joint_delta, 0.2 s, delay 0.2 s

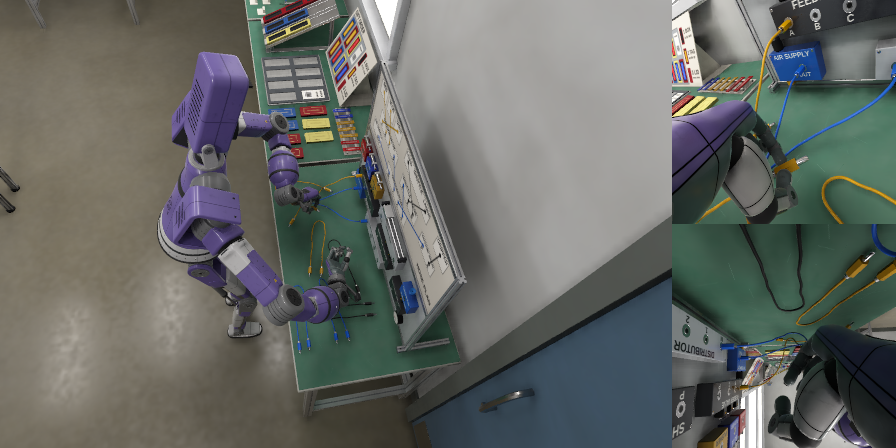R joints 70 54 -108 76 17 56 -107, 457 -150 146, 52 76 39, -32 60 -73, 6, tips 18 32 106, 18 62 107, 6 44 74, -10 41 66. L joints 64 29 -99 116 14 -106 140, 375 81 62, 19 -10 -98, -69 -72 -6, 1, tips 17 -34 106, 19 -56 108, 7 -45 63, -10 -43 56. Torso joints 525. Base. Camera 153 -886 1576, 17 50 -85, 98 -19 8

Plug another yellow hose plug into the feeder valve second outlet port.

R500500500500500500500501t500499500i501501500m500500501r500500500 L502494509507504473504499t500495498i501505497m500500500r500500500 B500500500
